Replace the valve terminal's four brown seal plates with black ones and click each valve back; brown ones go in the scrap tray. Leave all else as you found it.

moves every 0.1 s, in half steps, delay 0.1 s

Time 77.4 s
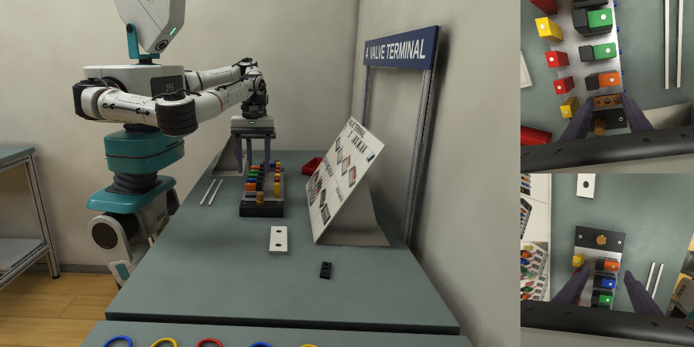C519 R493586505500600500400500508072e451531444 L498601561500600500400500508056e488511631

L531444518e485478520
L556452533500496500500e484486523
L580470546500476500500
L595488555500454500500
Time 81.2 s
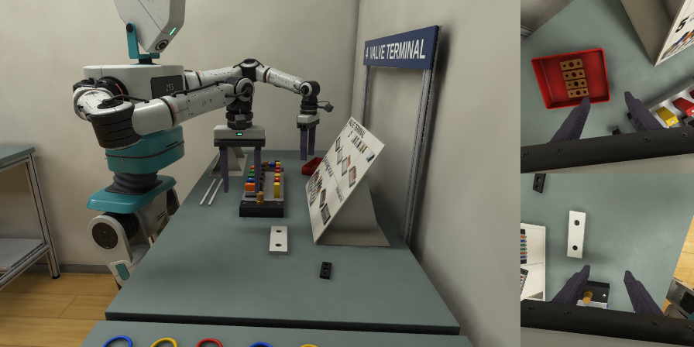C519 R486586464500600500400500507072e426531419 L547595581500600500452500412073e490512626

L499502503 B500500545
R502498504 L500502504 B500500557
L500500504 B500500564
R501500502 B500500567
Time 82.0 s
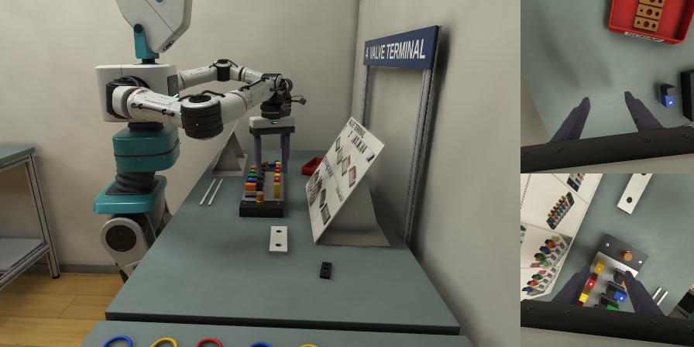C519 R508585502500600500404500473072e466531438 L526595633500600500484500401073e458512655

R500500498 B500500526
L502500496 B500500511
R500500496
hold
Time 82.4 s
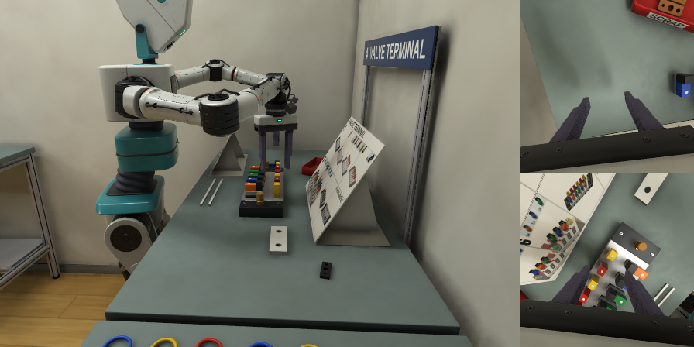C519 R511585510500600500406500466072e475531446 L520596641500600500491500400073e449512660

L500500500
hold
L500500500
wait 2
R507506472500504500500
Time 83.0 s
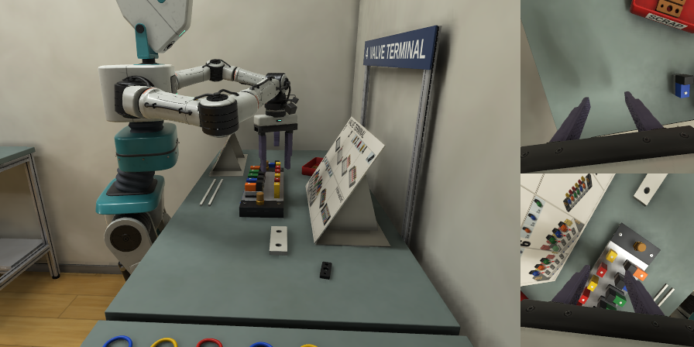C519 R511585509500600500406500467072e475531445 L520595641500600500491500400073e449512660

R515512440500514500500
R518518416500534500500
R522520403500554500500
R524520403500566500500
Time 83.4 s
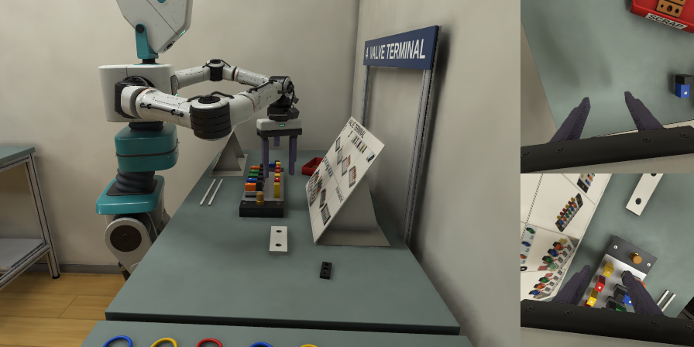C519 R514588498500600500402500479072e469532438 L520595641500600500491500400073e449512660

R522518407500570500500
R522518407500572500500
R522518407500572500500
R520518410498572500500e471494477
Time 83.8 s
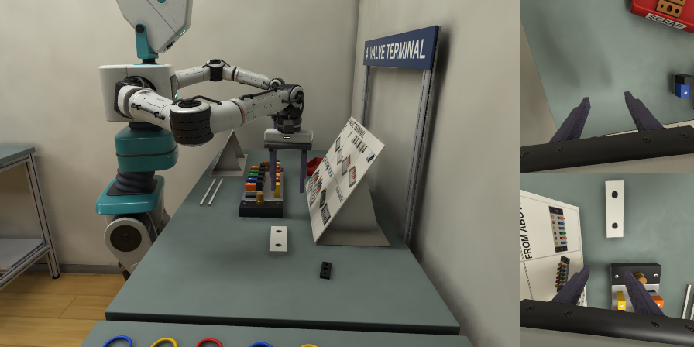C519 R519592477500600501405499532072e461533430 L520595641500600500491500400073e449512660

R520518410498572500500
R522518409498572498500
R522520409500572498500
R522518409500572500500
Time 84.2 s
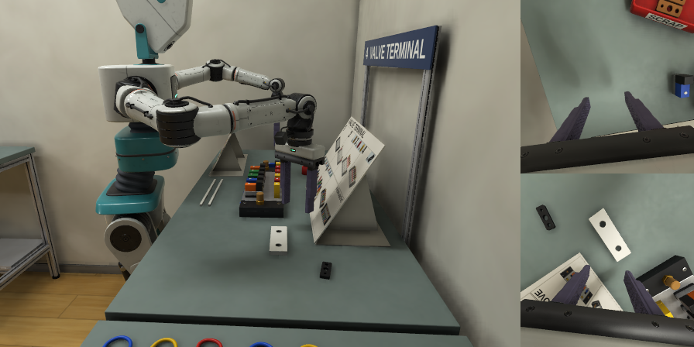C519 R523596456500600500437500578072e455532425 L520595641500600500491500400073e449512660

R522518409498570500500
R522518409498570500500
R522518407500570498500
R522520403498564498500
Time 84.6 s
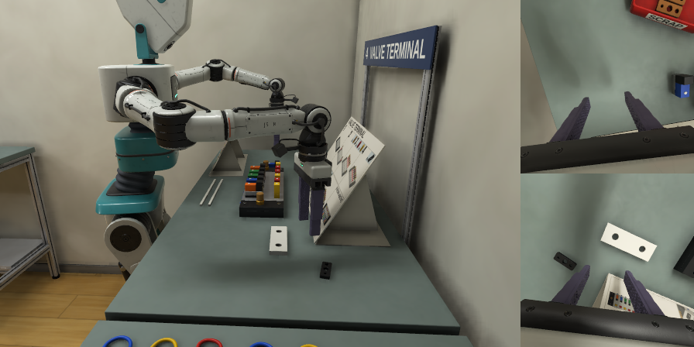C519 R528600436499600500488499599072e454534425 L520595641500600500491500400073e449512660

R524522401498554500500e524498519
R520518420498532500500
R515510444498512498500
R509504472498504498500
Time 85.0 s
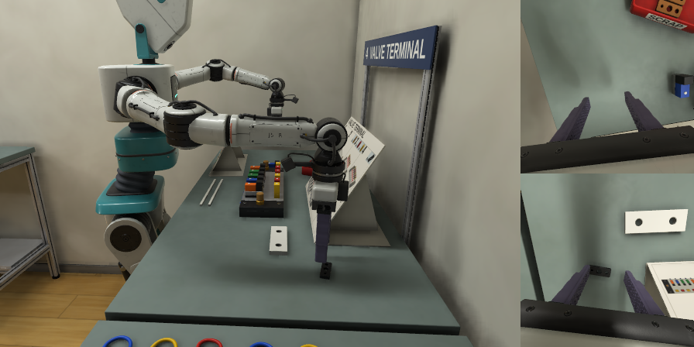C519 R533605415499600501528499596072e459534429 L520595641500600500491500400073e449512660

hold
hold
hold
R500518502
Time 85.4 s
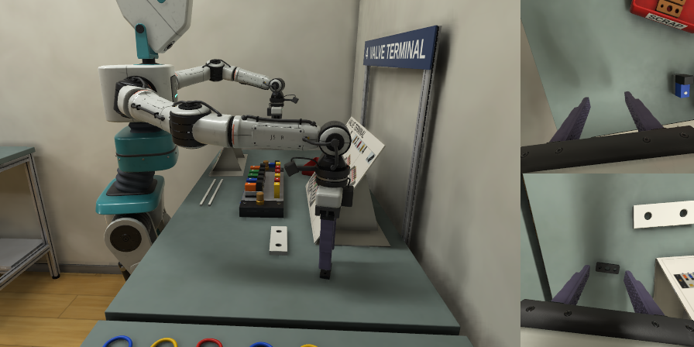C519 R534605412500600500530500595072e461534430 L520595641500600500491500400073e449512660

R500534502500498500500
R500536502
R500530500
R500520500
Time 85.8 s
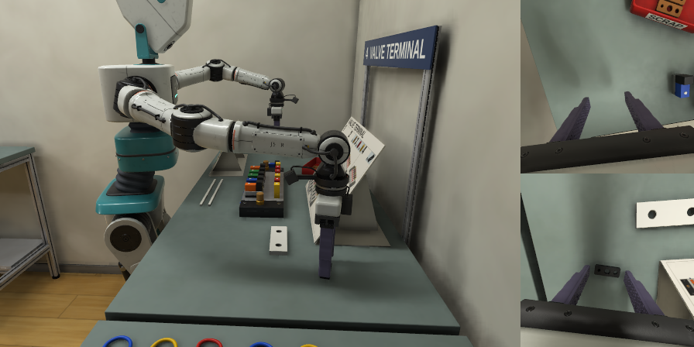C519 R534611412500600500529500596072e461536431 L520595641500600500491500400073e449512660

R500510500
R500504500
hold
hold
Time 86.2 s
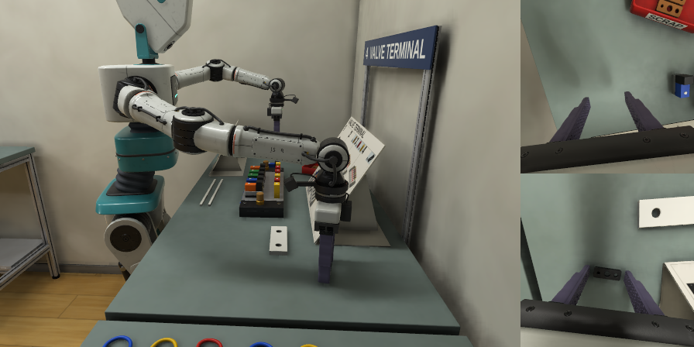C519 R534614412500600500529500596072e462537431 L520595641500600500491500400073e449512660

R500500500500500500473
hold
hold
R500502500
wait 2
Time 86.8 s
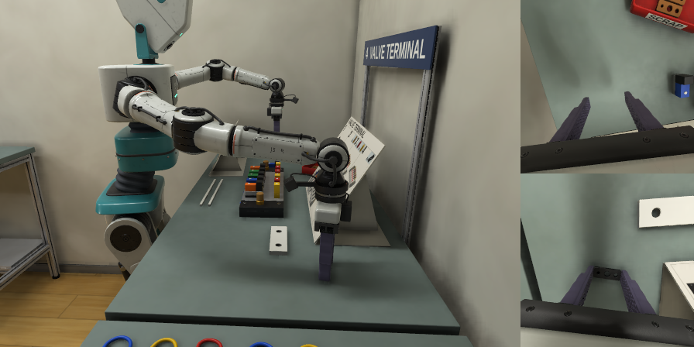C519 R534614412500600500529500596056e462538431 L520595641500600500491500400073e449512660

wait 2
R498472504
R496444512500498500500
R491434538500492500500
R484440570500484500500
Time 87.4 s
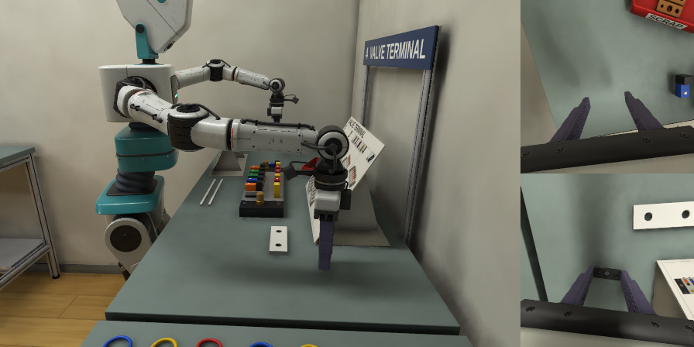C519 R533606414500600500528500596056e460535429 L520595641500600500491500400073e449512660

R478452597500474500500
R472464613502464502500
R471476619502456504500e492490494
R471484621502452502500
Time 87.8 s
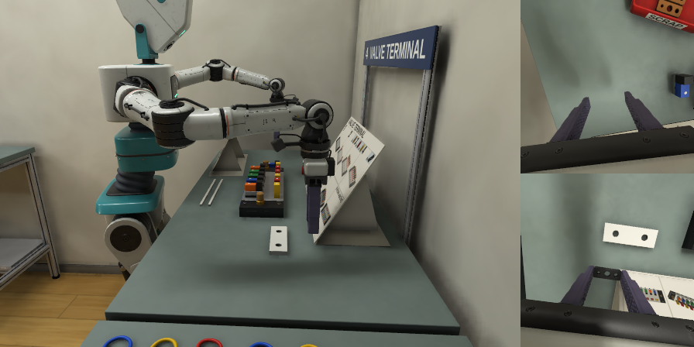C519 R528596436501600499505501600056e454533424 L520595641500600500491500400073e449512660

R471486623502450502500
R469486623502450502500
R471486621502450502500
R471486621502450502500
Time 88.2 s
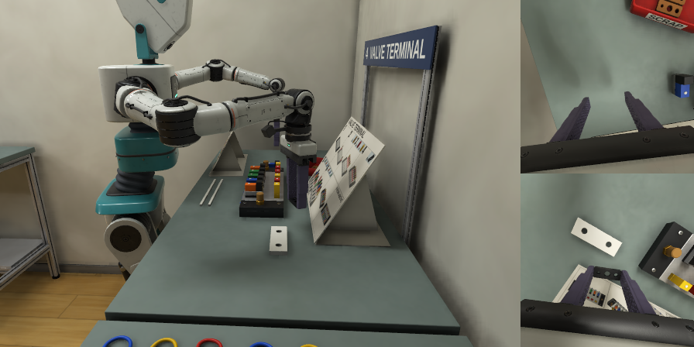C519 R521593463501600499468501595056e455532425 L520595641500600500491500400073e449512660

R471484623502450502500e541498533
R471484621500452502500
R473484621500452500500
R473486621502452500500
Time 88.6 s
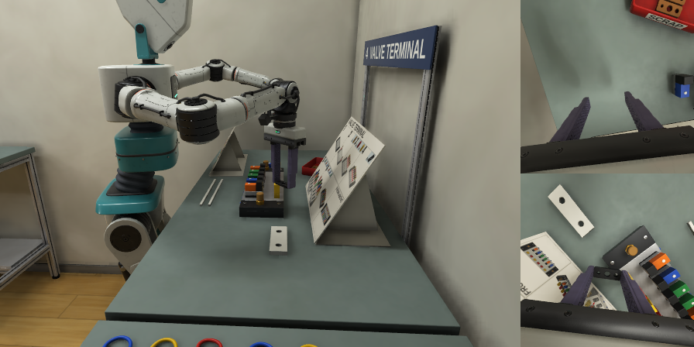C519 R515589490500600499435501576056e464532433 L520595641500600500491500400073e449512660

R473486619502452500500
R471486619502450502500
R471484619500450502500e550492579
R473484621500452500500e546488585
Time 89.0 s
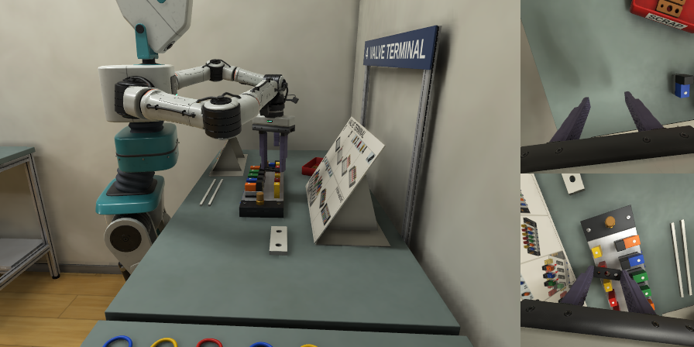C519 R509586516500600500411500546056e476533447 L520595641500600500491500400073e449512660

R473486621502456500500e540492591
R471492619502460500500e534494599
R473502615502470500500
R474518609502482500500
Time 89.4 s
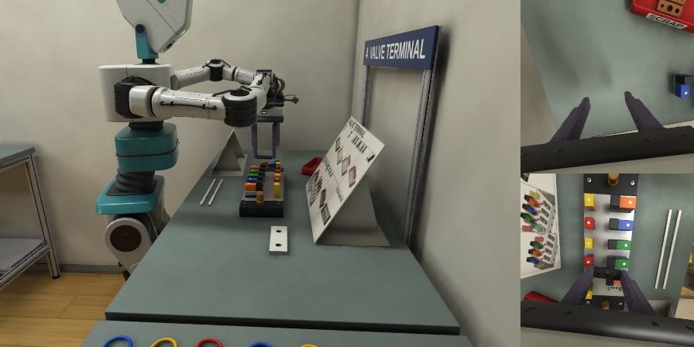C519 R502584543500600499401500515056e486531469 L520596641500600500491500400073e449512660

R480542586502490498500
R485560560
R493558532502500500500
R496548512
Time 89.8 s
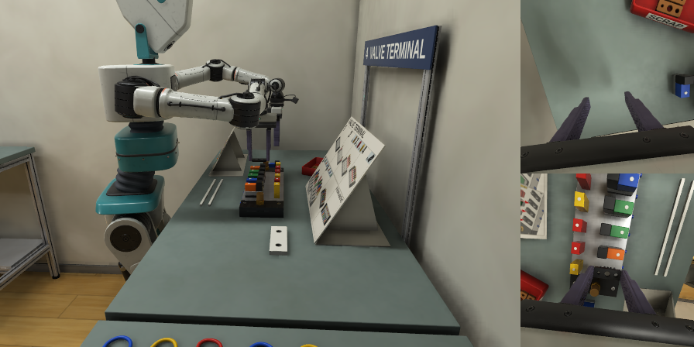C519 R498594560500600499400500508056e488535486 L520595641500600500491500400073e449512660

R500526502
R500508500
hold
hold
R500504500
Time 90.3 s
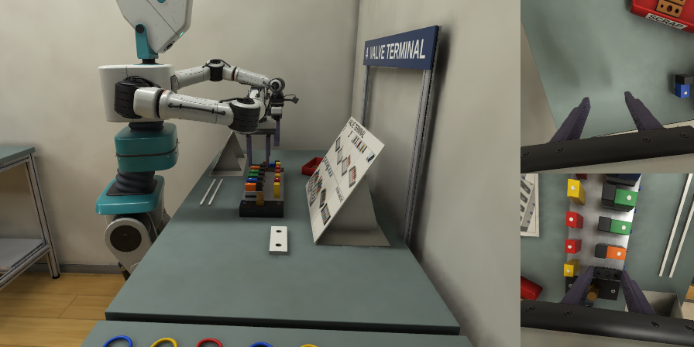C519 R498598561500600500400500508056e487538487 L520595641500600500491500400073e449512660

R500510498
R500516498
R500520500
R500522500
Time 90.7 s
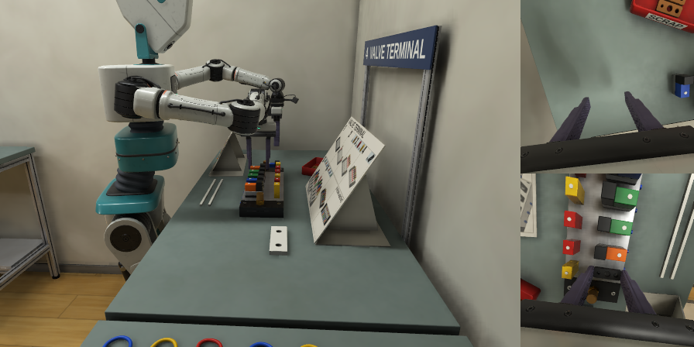C519 R498601561500600500400500508056e487539487 L520595641500600500491500400073e449512660

R500522500
R500516500
R500512500
hold
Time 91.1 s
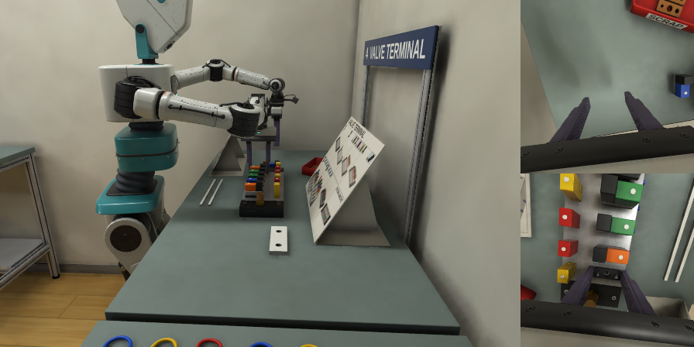C519 R498605561500600500400500508056e487542487 L520595641500600500491500400073e449512660

hold
R500502500500500500517
hold
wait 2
R500496500 L500500496500502500500
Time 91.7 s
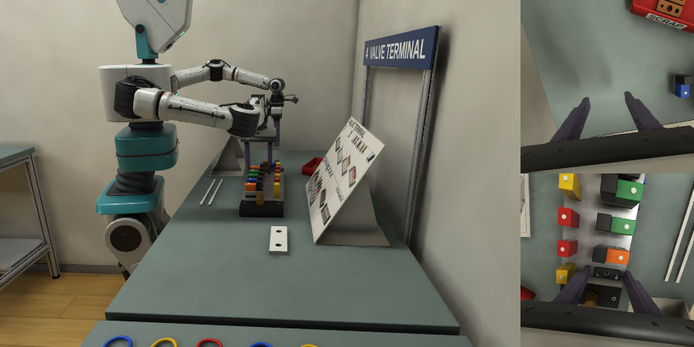C519 R498606561500600500400500508073e487542487 L520595641500600500491500400073e449512660

R500472500 L495502474500512500500
R500444496e506466498 L493504448500528500500
R500428484 L491502438500548500500
R497426470 L491504438500564500500
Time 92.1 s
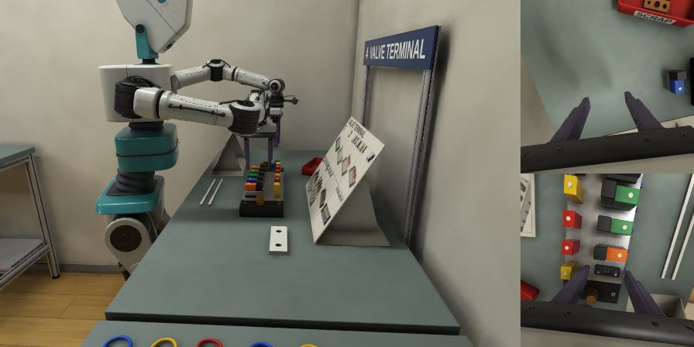C519 R498600561500600500400500508073e487538486 L519596635500600500480500402073e450512659

R495448446 L491504438500570500500
R494472424 L491504438500570500500
R492488406 L491504438500570500500
R492494392 L491504438500570500500
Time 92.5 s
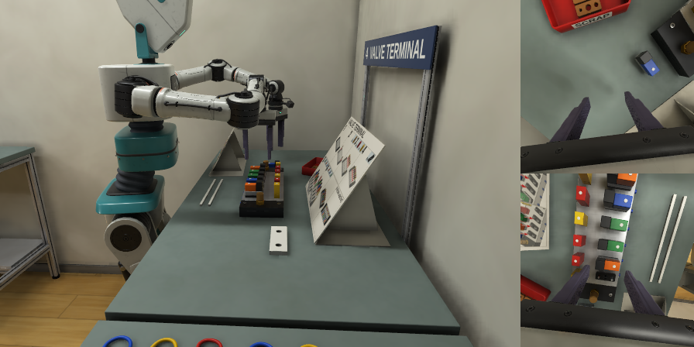C519 R497588549500600500400500508073e487533476 L517597621500600500434500425073e453512656

R491496386 L491504440500570502500
R489498386e456492395 L491504440500570502500e517502476
R490498388 L493504436498570500500e517500474
R492496394 L491504436498566500500e517502474
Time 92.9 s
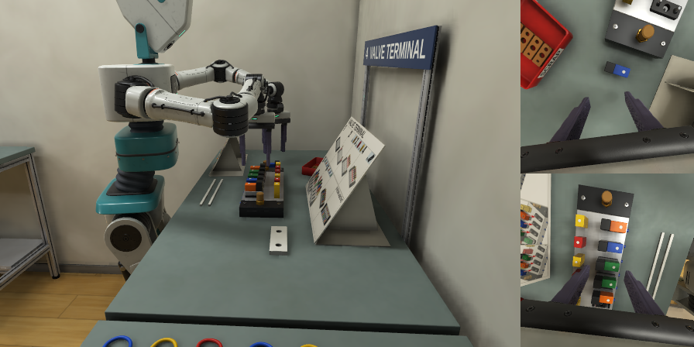C519 R495587525500600501400500508073e479533452 L515598608500600501405500470073e456513651

R492496416 L491504442500548500500e517500472
R495498444 L493504452500526500500
R497500472 L495502472500510500500
hold
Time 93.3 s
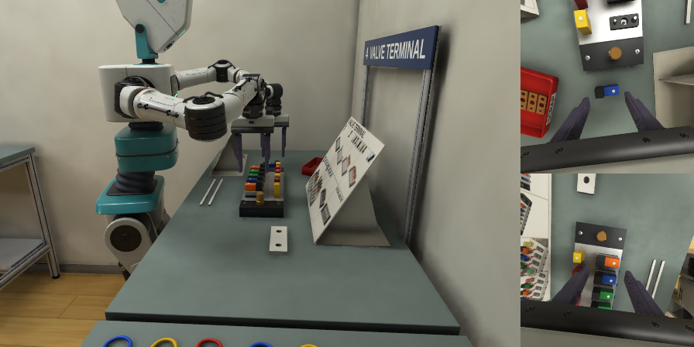C519 R493586506500600501400500508073e468532436 L513598595500600501400500507073e460513645

hold
hold
L500528500
L500558500
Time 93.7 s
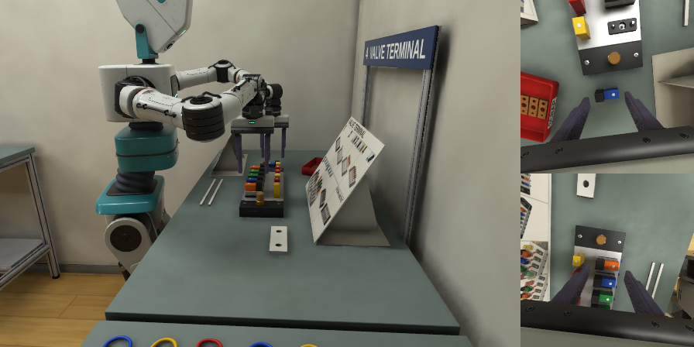C519 R493586505500600500400500508073e467532436 L513598594500600501400500508073e460513644

L500564502
L500554502
L500536500
L500518498
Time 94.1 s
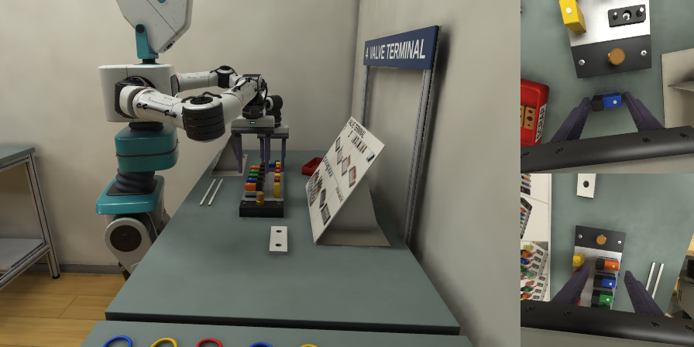C519 R493586505500600500400500508073e467532436 L513611594500600501400500508073e462520643

L500508500
hold
hold
L500500500500500500473
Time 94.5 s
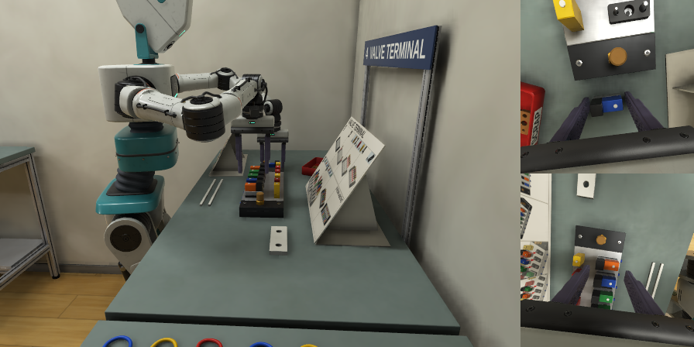C519 R493586505500600500400500508073e467532436 L513614594500600500400500508073e462521643

hold
hold
hold
hold
hold
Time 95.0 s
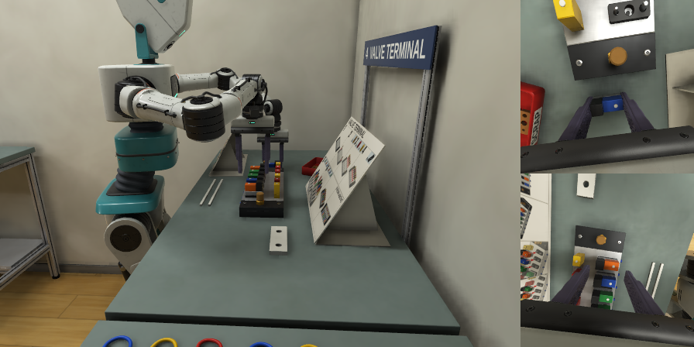C519 R493586505500600500400500508073e467532436 L513614594500600500400500508056e462521643

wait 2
L500474498
L500444496
L494422486
L485414472
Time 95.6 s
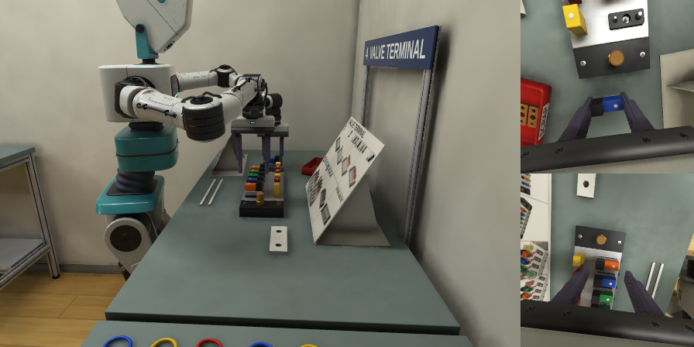C519 R493586505500600500400500508073e467532436 L513606593500600500400500508056e462518644

L477426452
L468448431e507464470
L462474415e515476456
L458494407e519488448
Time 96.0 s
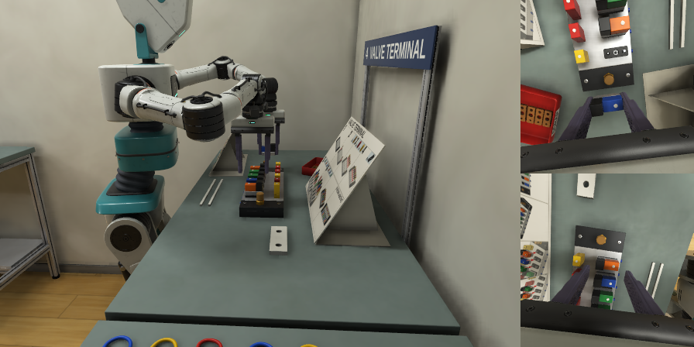C519 R493586505500600500400500508073e467532436 L507591581500600501400500508056e462509640

L460510409e519498448
L464520421e517506452
L477528448e511512468
L489528476e506512486
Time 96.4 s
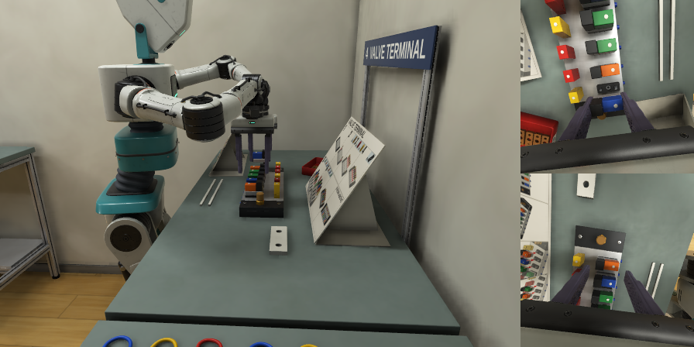C519 R493586505500600500400500508073e467532436 L499594562500600501400500508056e466508628

L496516494
R500500500
L500500500
hold
hold
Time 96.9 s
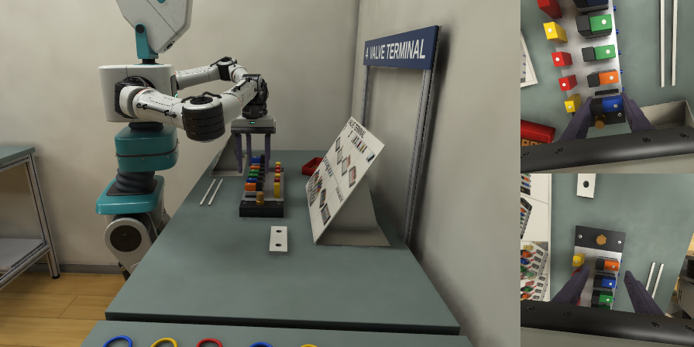C519 R493586505500600500400500508073e467532436 L498597561500600500400500508056e467510626

L500506500
L500512498
L500516500
L502518500
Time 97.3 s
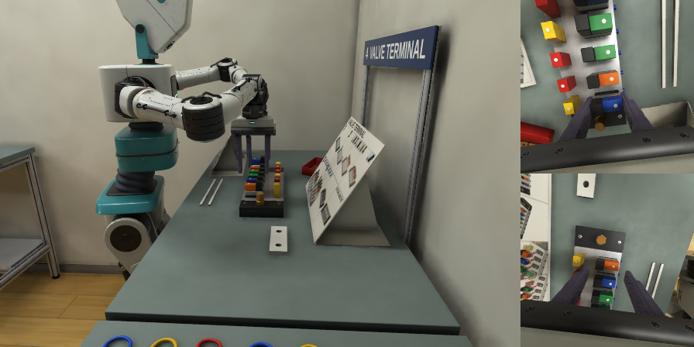C519 R493586505500600500400500508073e467532436 L498599561500600501400500508056e467511626

L502520500
L500518500
L500512500
L500506500
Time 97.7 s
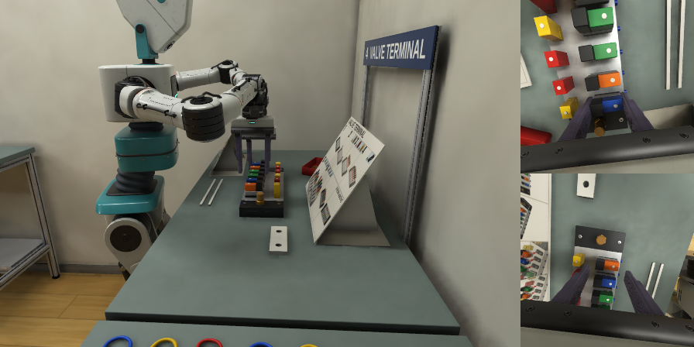C519 R493586505500600500400500508073e467532436 L498603561500600501400500508056e468513625

L500504498
L500498498
L500496498
L500494498
hold
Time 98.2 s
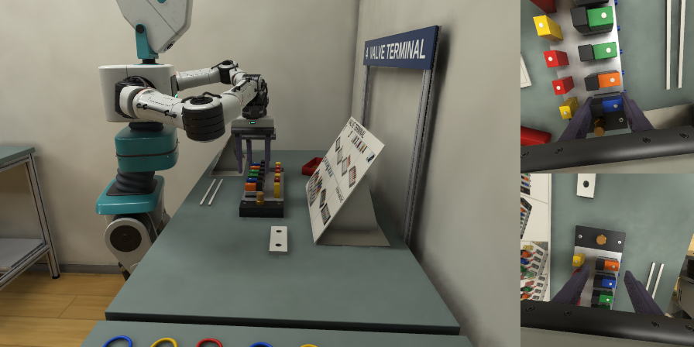C519 R493586505500600500400500508073e467532436 L498603561500600501400500508056e468513626

hold
L500500500
hold
hold
hold
L500500500500500500516
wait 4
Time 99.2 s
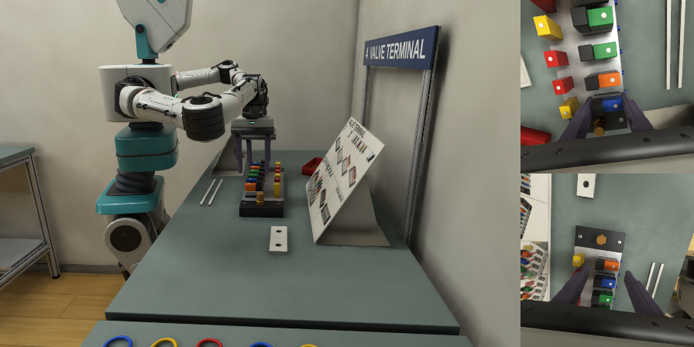C519 R493586505500600500400500508073e467532436 L498603561500600501400500508059e468513626

hold
L500486500
L500450500
L492422500
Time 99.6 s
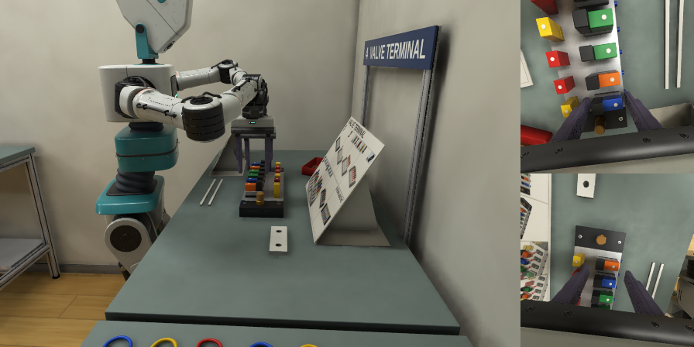C519 R493586505500600500400500508073e467532436 L498600561500600501400500508072e467513626

L474418501
L448430503
L416456508
L400478508
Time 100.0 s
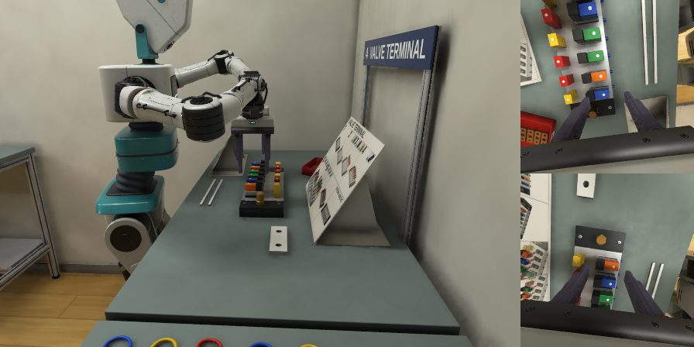C519 R493586505500600500400500508073e467532436 L490584561501600500400501508072e464503629

L414488506e482476522
L440494505e488482514
L472500503e494490508
Le500500502
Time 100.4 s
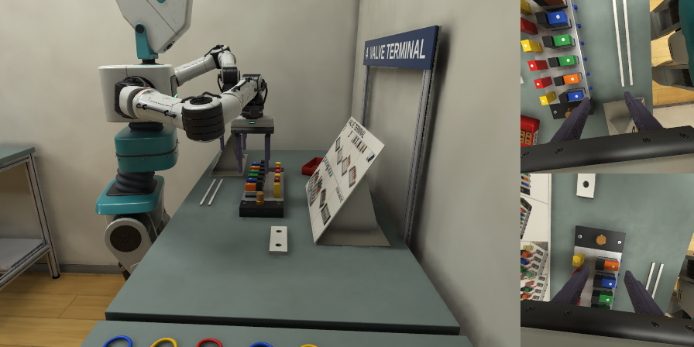C519 R493586505500600500400500508073e467532436 L473581563501600500400501508072e460498635

hold
L500500500
R492498494
R476494483
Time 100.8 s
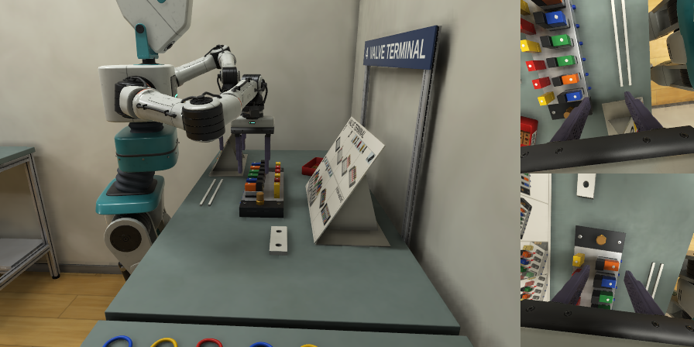C519 R493586505500600500400500508073e467532436 L473582563500600501400500508072e460498635

R453488469
R435482455
R423480448
R421480446
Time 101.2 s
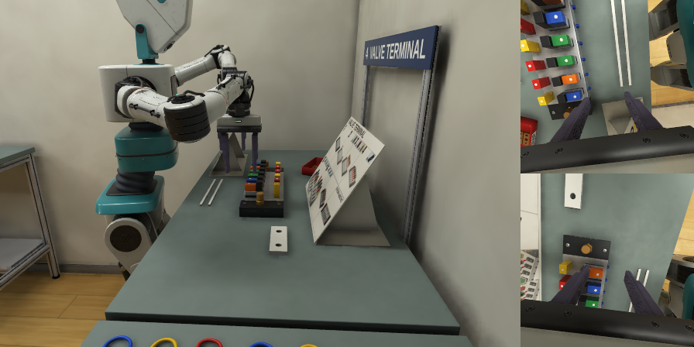C519 R481583497500600500400500508073e460530428 L473582563500600500400500508072e460498635

R429484452
R447488465
R468492479
R486496490
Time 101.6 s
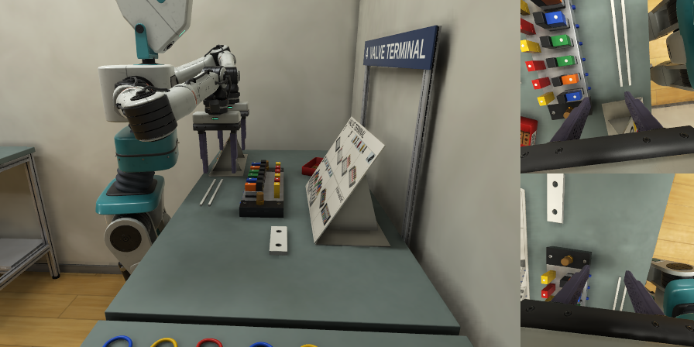C519 R468580488501600500400501508073e444527418 L473582563500600500400500508072e460498635

hold
hold
R500500500
hold
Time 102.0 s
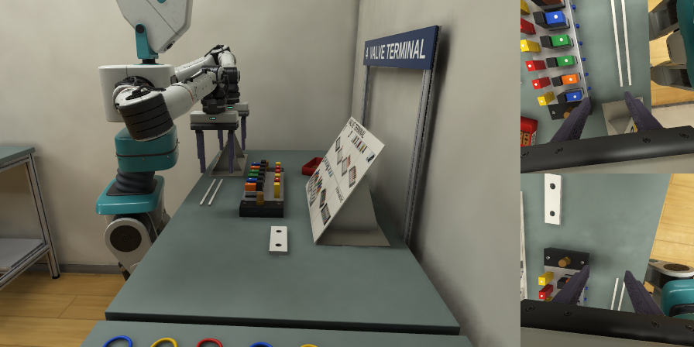C519 R467579487500600500400500508073e442527417 L473582563500600501400500508072e460498635

hold
hold
hold
hold
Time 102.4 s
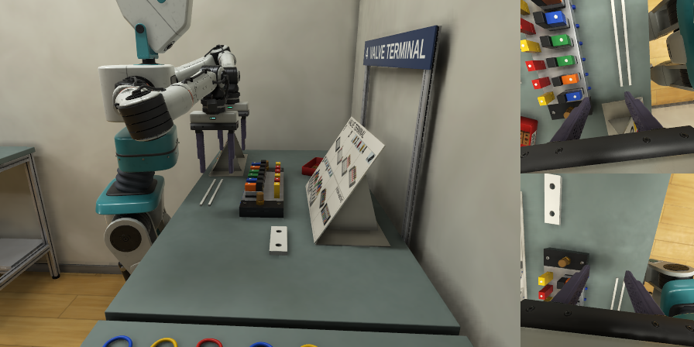C519 R467579487500600500400500508073e442527417 L473582563500600501400500508072e460498635

hold
hold
hold
hold
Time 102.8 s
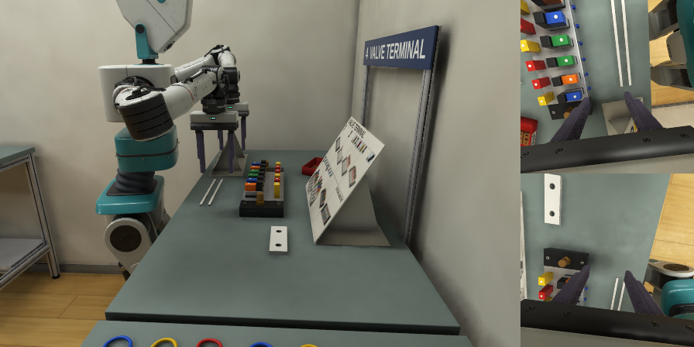C519 R467579487500600500400500508073e442527418 L473582563500600501400500508072e460498635

done
